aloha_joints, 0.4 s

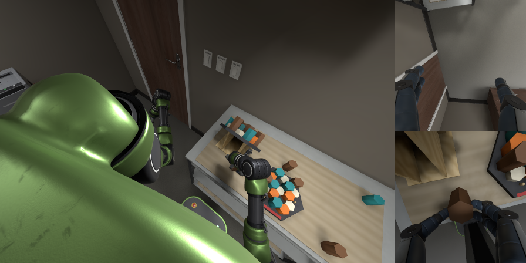R joints -37 -4 127 18 -85 138, 394 33 155, 21 -4 -98, -19 -98 1, 38, tips 0 -27 144, 12 28 147, -12 28 146. L joints 45 17 89 -37 -114 -64, 389 622 87, 15 19 -97, -98 18 -11, 126, tips 0 75 145, 12 -74 147, -12 -74 147. Torso joints 717. Base. Camera 88 45 849, 43 34 -84, 62 -78 0
[0.788, 0.304, 1.555, -0.641, -1.988, -1.110, 1.00, 0.000, 0.075, 0.145, 0.012, -0.074, 0.147, -0.012, -0.074, 0.147, -0.653, -0.076, 2.214, 0.312, -1.481, 2.411, 0.30, 0.000, -0.027, 0.144, 0.012, 0.028, 0.147, -0.012, 0.028, 0.146, 0.717, 0.000, 0.000, 0.000]

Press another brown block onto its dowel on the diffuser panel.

[0.788, 0.304, 1.554, -0.642, -1.987, -1.110, 1.00, 0.000, 0.075, 0.145, 0.012, -0.074, 0.147, -0.012, -0.074, 0.147, -0.380, -0.161, 2.410, 0.320, -1.618, 2.488, 0.18, 0.000, -0.001, 0.134, 0.012, 0.004, 0.139, -0.012, 0.005, 0.139, 0.717, 0.000, 0.000, 0.000]
